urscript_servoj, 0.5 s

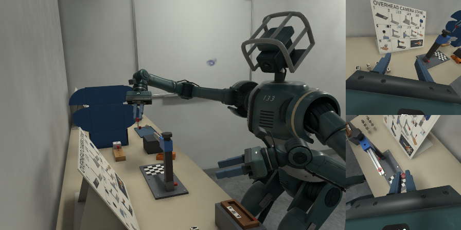R joints 96 50 -76 75 113 -79 140, 579 -229 253, 24 56 -79, 92 -39 1, 12. L joints -15 55 26 133 -102 46 -9, 442 286 194, 81 -50 -30, -53 -85 0, 65. Torso joints 298. Base. Camera 802 963 526, -30 -93 -22, -95 31 -3
servoj([1.6785, 0.8648, -1.3306, 1.3107, 1.9769, -1.3846, 2.4484]) # right
rq_move(226) # right
servoj([-0.2575, 0.9529, 0.4599, 2.3258, -1.7856, 0.8100, -0.1547]) # left
rq_move(104) # left
set_torso([0.298])
set_base([0.000, 0.000, 0.0000])

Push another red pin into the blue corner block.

servoj([1.7592, 0.6692, -1.3061, 1.3487, 2.0618, -1.4252, 2.5055]) # right
rq_move(255) # right
servoj([-0.2546, 0.9559, 0.4613, 2.3265, -1.7842, 0.8121, -0.1510]) # left
set_torso([0.297])
set_base([0.000, 0.000, 0.0003])
